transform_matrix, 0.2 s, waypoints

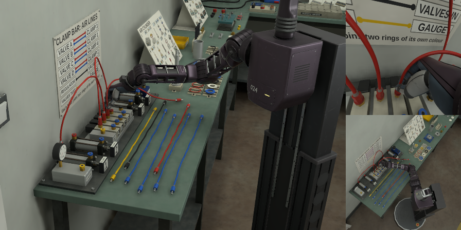R 396 -566 107, 49 8 -87, 16 -99 0, 0, tips 13 31 104, 14 47 105, 6 38 53, -8 36 47, -18 35 42. Base. Camera 1131 990 924, -50 -74 -45, -84 55 3
matrix: 0.856 0.164 0.491 0.396 0.143 -0.986 0.080 -0.566 0.497 0.002 -0.867 0.107; gripper: 0.000; thumb: 0.013 0.031 0.104; index: 0.014 0.047 0.105; middle: 0.006 0.038 0.053; ring: -0.008 0.036 0.047; little: -0.018 0.035 0.042
base: 0.000 0.000 0.000

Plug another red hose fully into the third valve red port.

matrix: 0.855 0.164 0.491 0.397 0.143 -0.987 0.079 -0.566 0.498 0.003 -0.867 0.111; thumb: 0.015 0.050 0.096; index: 0.018 0.027 0.096
